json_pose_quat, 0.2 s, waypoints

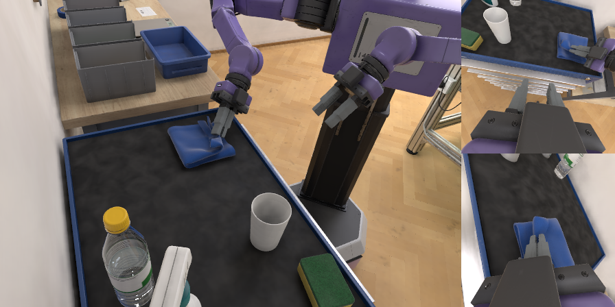R 514 -360 1005, 82 -1 -58, 43 -65 62, 5. L 465 -119 1102, 50 -50 -71, -71 -71 0, 40. Camera 1131 -127 1533, -70 -22 -67, -36 93 6
{"right": {"position": [0.514, -0.360, 1.005], "rotation": [0.197, 0.809, 0.368, 0.415], "gripper": 0.005}, "left": {"position": [0.465, -0.119, 1.102], "rotation": [0.147, 0.854, -0.354, 0.352], "gripper": 0.040}}

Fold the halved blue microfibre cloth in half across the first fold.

{"right": {"position": [0.513, -0.359, 1.002], "rotation": [0.199, 0.807, 0.369, 0.416]}, "left": {"position": [0.464, -0.120, 1.102], "rotation": [0.150, 0.852, -0.355, 0.354]}}
